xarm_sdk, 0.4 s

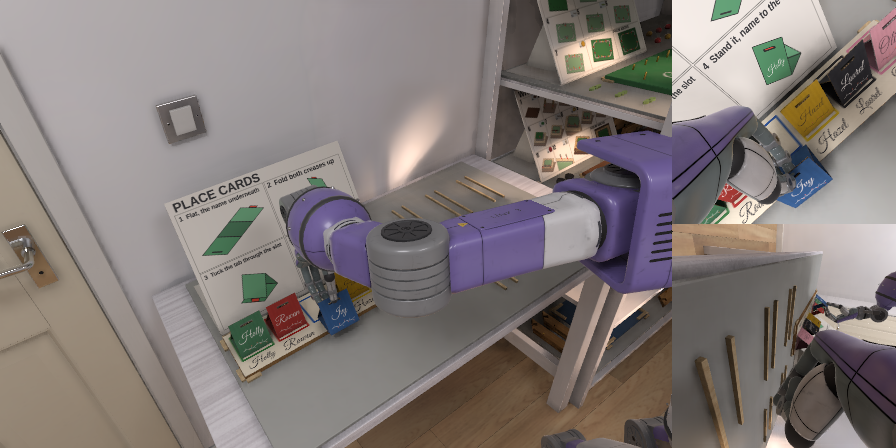R 462 18 871, 75 43 -50, -52 85 -5, 0, tips 22 44 80, 17 46 124, 6 44 74, -10 40 66. L 265 590 896, -44 -19 -88, -85 -23 48, 0, tips 15 -40 123, 21 -53 125, 4 -53 124, -13 -51 122. Base. Camera -381 595 1531, 81 -4 -58, -11 -99 -9
right.set_servo_cartesian([461.7, 18.1, 870.7, -174.8, 60.1, -143.9])
right.set_gripper_position(0)
right.move_thumb(21.5, 44.0, 80.5)
right.move_index(17.4, 46.5, 124.1)
right.move_middle(5.9, 43.8, 74.4)
right.move_ring(-9.7, 39.8, 66.4)
left.set_servo_cartesian([264.9, 590.2, 895.8, 151.5, -3.4, -72.9])
left.set_gripper_position(0)
left.move_thumb(15.0, -40.2, 123.1)
left.move_index(21.3, -52.8, 124.5)
left.move_middle(3.9, -52.6, 123.7)
left.move_ring(-13.0, -50.7, 121.9)
base.move(0.0, 0.0, 0.0)

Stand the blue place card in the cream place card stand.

right.set_servo_cartesian([461.4, 17.9, 870.2, -174.8, 60.1, -144.0])
right.move_thumb(21.5, 44.1, 80.6)
right.move_index(17.0, 48.2, 124.7)
right.move_middle(5.9, 43.7, 75.0)
left.set_servo_cartesian([270.8, 599.0, 896.0, 152.0, -3.1, -70.4])
left.move_thumb(14.5, -48.0, 120.3)
left.move_index(20.7, -46.8, 122.1)
left.move_middle(4.0, -51.2, 123.0)
left.move_ring(-12.4, -48.7, 120.7)
